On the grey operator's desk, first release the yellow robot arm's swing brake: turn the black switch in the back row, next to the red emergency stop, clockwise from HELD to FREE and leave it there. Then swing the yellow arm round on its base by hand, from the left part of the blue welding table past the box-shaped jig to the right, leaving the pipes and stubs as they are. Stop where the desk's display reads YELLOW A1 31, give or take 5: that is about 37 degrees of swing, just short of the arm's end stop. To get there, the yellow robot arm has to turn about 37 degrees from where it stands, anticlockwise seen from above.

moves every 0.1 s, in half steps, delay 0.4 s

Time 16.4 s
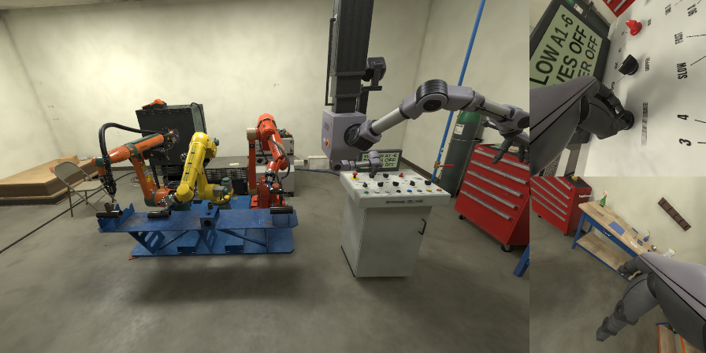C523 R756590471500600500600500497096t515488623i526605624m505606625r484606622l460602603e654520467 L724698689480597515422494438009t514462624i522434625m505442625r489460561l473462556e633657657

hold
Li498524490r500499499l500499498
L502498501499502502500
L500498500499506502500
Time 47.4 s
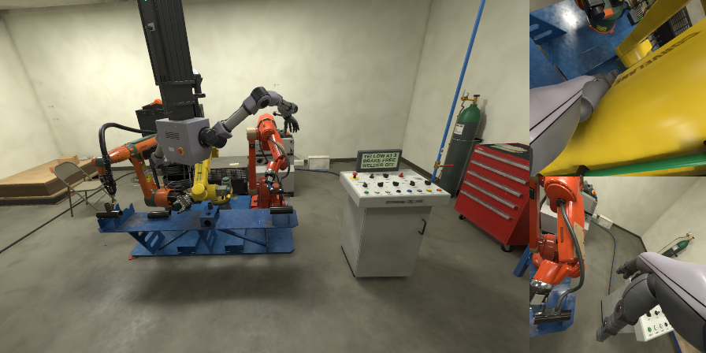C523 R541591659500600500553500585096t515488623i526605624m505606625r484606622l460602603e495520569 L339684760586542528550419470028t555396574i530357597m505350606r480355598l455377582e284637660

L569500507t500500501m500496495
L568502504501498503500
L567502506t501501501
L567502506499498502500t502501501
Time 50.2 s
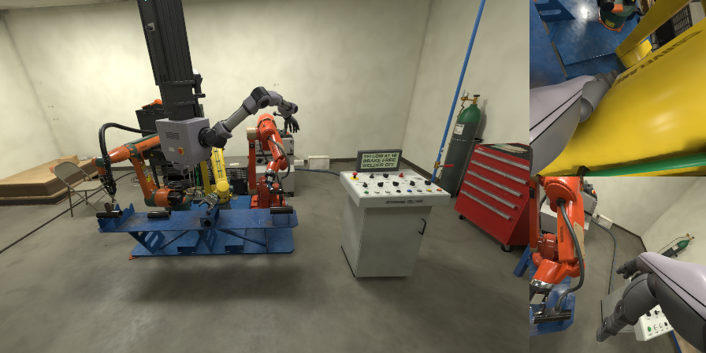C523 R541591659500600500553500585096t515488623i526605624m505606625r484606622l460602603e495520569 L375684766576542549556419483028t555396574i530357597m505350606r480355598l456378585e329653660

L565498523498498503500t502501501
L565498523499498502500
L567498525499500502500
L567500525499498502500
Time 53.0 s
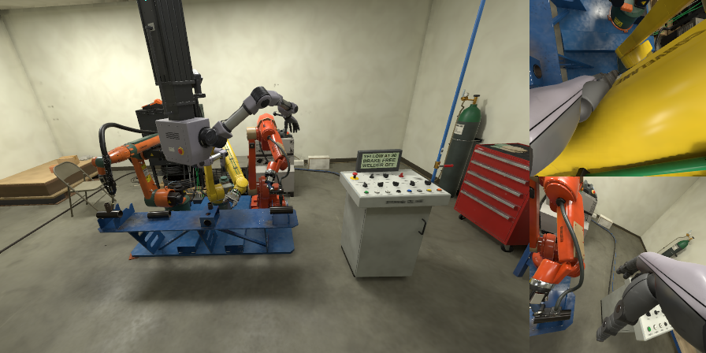C523 R541591659500600500553500585096t515488623i526605624m505606625r484606622l460602603e495520569 L401685778564543564559419494028t554396574i530357597m505350606r480355598l456379587e360643669

Ll500499497
Ll500499496
hold
Lm500501500l500499497
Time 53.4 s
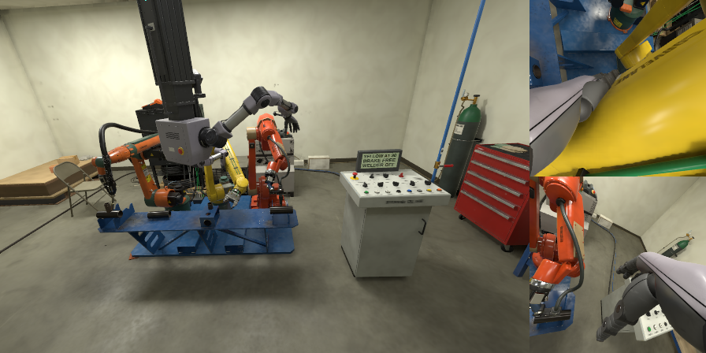C523 R542591659500600500553500585096t515488623i526605624m505606625r484606622l460602603e495520569 L402685778564542564559420494028t555396574i530357597m505350606r480355598l456379587e360643669

L529494518m500497496l500501501
L526492516m500496495l500501502
L517492510l500502503
L509490505498508503500
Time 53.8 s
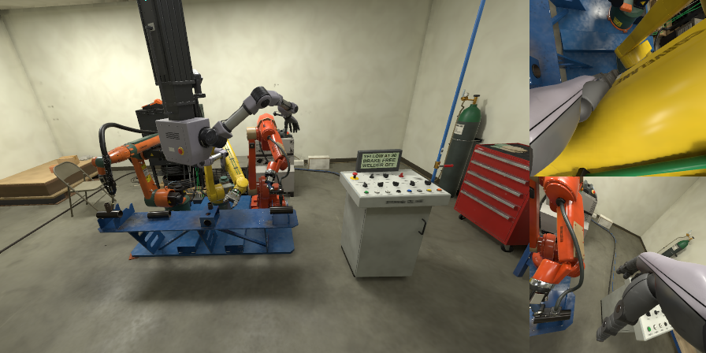C523 R542591659500600500553500585096t515488623i526605624m505606625r484606622l460602603e495520569 L402685778565542564559419494028t555396574i530357597m505351607r480355598l456378583e360643669

L497488498498508503500l500500501
L485484491t502501501l500499500
L473486483498506503500l500499499
L463490475t499499500
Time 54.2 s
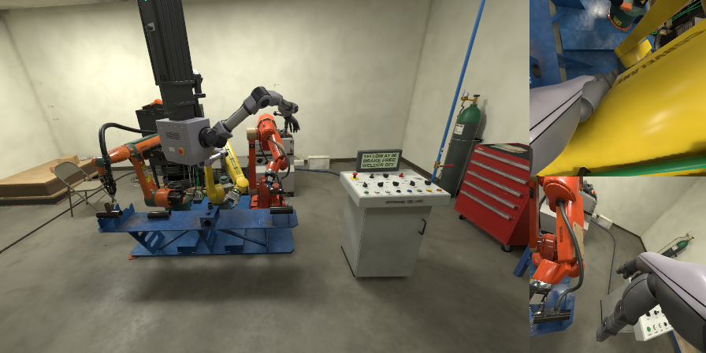C523 R542590659500600500553500585096t515488623i526605624m505606625r484606622l460602603e495520569 L402685777566542563558419493028t556396574i530357597m505350606r480355598l456379586e359644669

L459484471499506502500
L460480469500506500500t498499499
L461476467500508500500t497499500
L464472464500508500500t496498500
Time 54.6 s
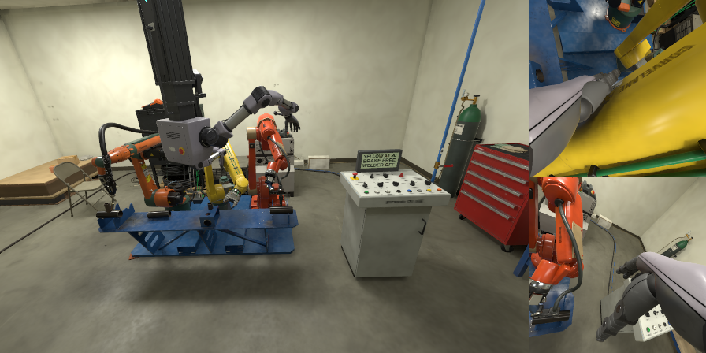C523 R542590659500600500553500585096t515488623i526605624m505606625r484606622l460602603e495520569 L397681774567543560559420491029t558397575i530357597m505350606r480355598l456378585e354648665

L466464460500506500500t499499500
L469460458500506500500t499500500
L472454457500508500500t499500500
L475450457500508500500t501501500m500501500
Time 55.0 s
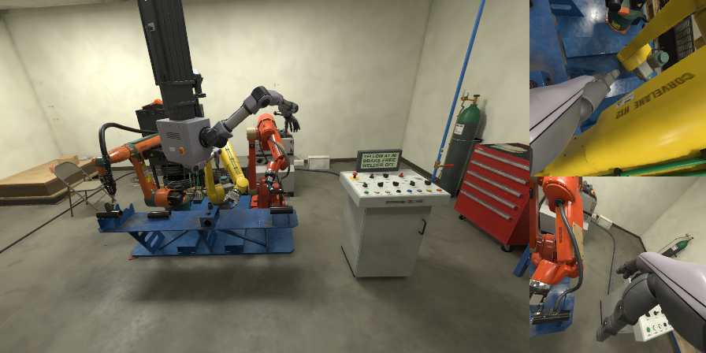C523 R542590659500600500553500585096t515488623i526605624m505606625r484606622l460602603e495520569 L389676767570543557558420489028t555396574i530357597m505350606r480355598l456378585e345652660

L478446456500506500500m500497496
L478440456500506500500m500496495
L481440458500506500500t501500500
L486440461500506500500
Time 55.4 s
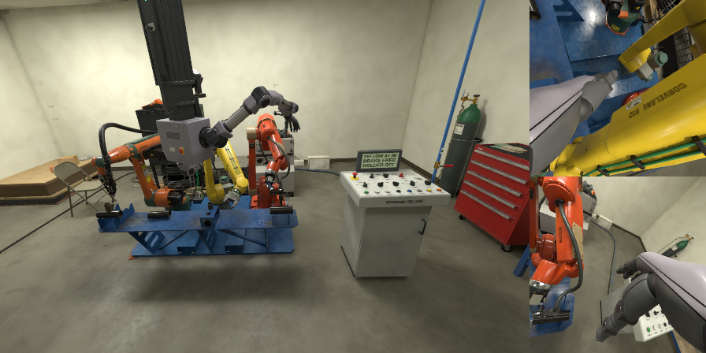C523 R542590659500600500553500585096t515488623i526605624m505606625r484606622l460602603e495520569 L383667757572543554558420486027t554396574i530357597m505351607r480355598l456378585e338655655

L489440460498506499500
L492442463498506499500
L495444466501506498500
L498448468
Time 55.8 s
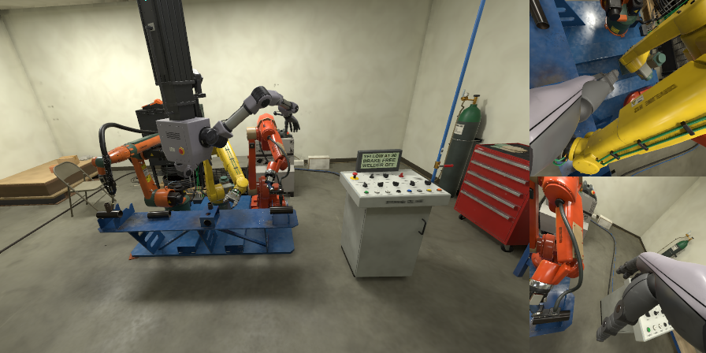C523 R542590659500600500553500585096t515488623i526605624m505606625r484606622l460602603e495520569 L379654748574543551558420484028t556396574i530357597m505350606r480355598l456378585e334656653

L500456474500504500500
L499464478
L499474486
L501484491500502500500
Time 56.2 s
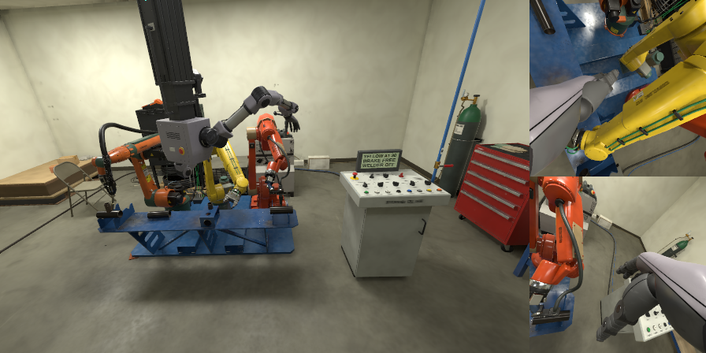C523 R542590659500600500553500585096t515488623i526605624m505606625r484606622l460602603e495520569 L377643740576543549557420482028t556396574i530357597m505350606r480355598l456378585e334656654

L500492496
L501498498
hold
hold
